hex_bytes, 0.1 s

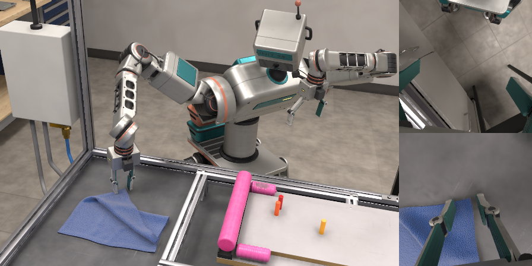R -236 1024 1344, -9 98 16, 88 0 47, 40. L 442 884 1623, -6 99 10, 85 0 53, 144. Camera 1831, 2 51 86, 100 -4 0

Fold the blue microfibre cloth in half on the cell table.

7FA7E7803800800800CA6800800800800800800000
